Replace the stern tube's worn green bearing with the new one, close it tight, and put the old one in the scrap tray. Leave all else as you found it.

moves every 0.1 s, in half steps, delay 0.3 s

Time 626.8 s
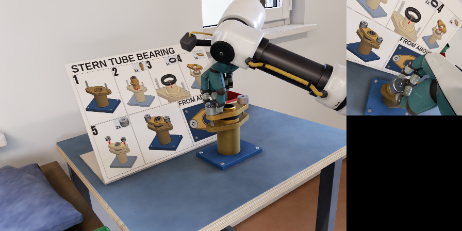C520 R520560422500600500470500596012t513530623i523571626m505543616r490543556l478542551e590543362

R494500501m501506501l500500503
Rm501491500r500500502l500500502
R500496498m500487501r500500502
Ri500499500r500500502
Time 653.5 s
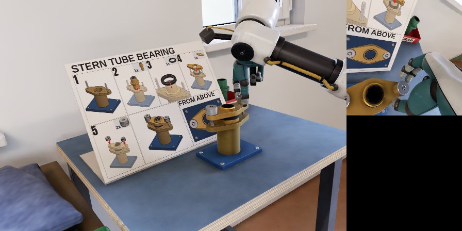C520 R539560437500600500506500600038t515521625i524574626m506574626r490540566l478539559e603544378

R498496498500462502500
R498498498500464502500
R500498498500466500500
R500496498500478500500
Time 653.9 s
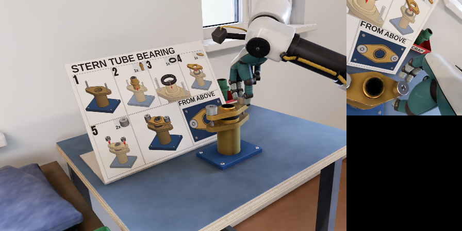C520 R539560437500600500481500598038t515521625i524574626m506574626r490540566l478539559e611544381

hold
hold
hold
hold
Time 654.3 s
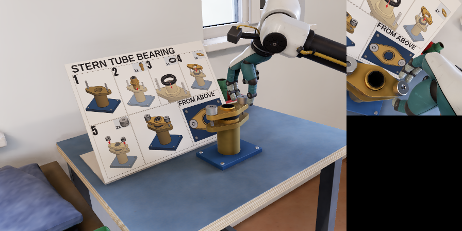C520 R539560437500600500456500590038t515521625i524574626m506574626r490540566l478539559e619542387

hold
R498500500
hold
hold
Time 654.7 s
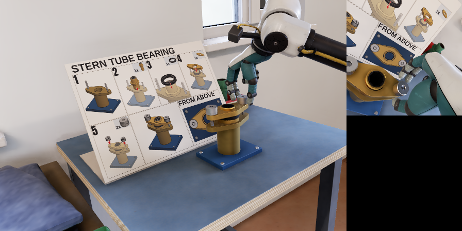C520 R539560437499600499455500589038t515521625i524574626m506574626r490540566l478539559e619542387

hold
Rt500506500i500494500m500495500
hold
Rt500506500i500494500m500494500
Rt500505500i500494500m500494500
Rt500502500i500494500m500494500
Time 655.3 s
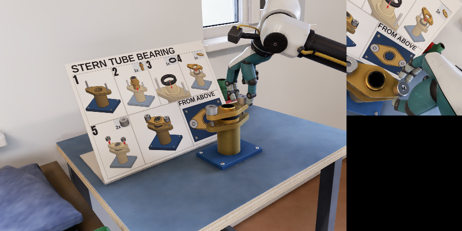C520 R539560437499600499455500590035t515522625i524572626m506573626r490540566l478539559e619542387

Rt500500499i500494500m500494500
Rt500503499i499498499m500499499
Rt502524492i498489496m499490495r500500499l500500499
R501496496t505543480i496480491m499481490r500500497l501500497
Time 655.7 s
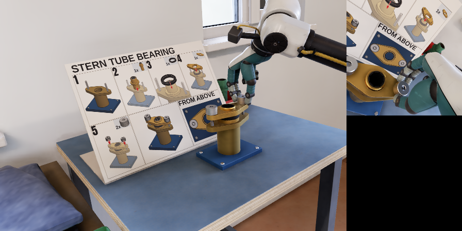C520 R539560437499600499455500590023t515527625i524564626m506565626r490540566l478539559e619542387

Rt508553468i495473487m499475486
Rt507548472i496474488m499476487r500500497l501501497
Rt505544476i496478490m499478489r500500497
Ri495477490r500500497l500500498
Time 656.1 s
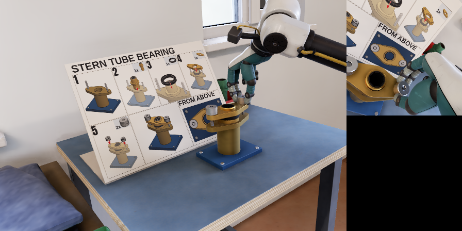C520 R539560437499600499455500590019t515528624i524562625m506563625r490540565l478539559e619542387

R500496500t507547472i495475488m501477487r500500497l500500498
Rt507549469i496473487m500475486l500500498
R500496498500506500500t507550469i497472487r500501497l500501498
R500496498500516500500i494475488l500501498
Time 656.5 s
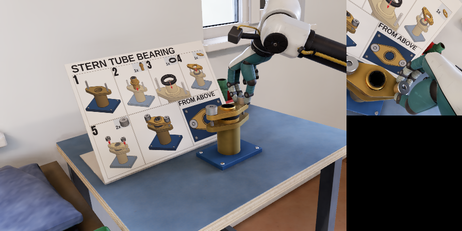C520 R539560437499600499455500590017t516530624i523562625m505563625r490540561l479540555e619542387

R500496500500520500500
Ri495473488r499501499l500501499
R502496500
hold
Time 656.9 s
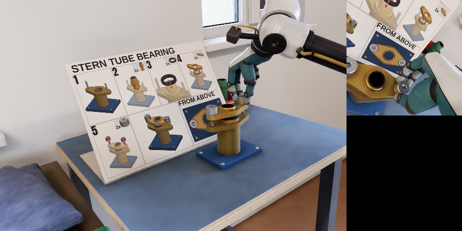C520 R539560437499600500458500591016t515531624i525562625m504563625r490541558l479541553e618543386

Ri496473487r500502499
R504496501500508498500
R504496501500520498500
R502496500500520498500
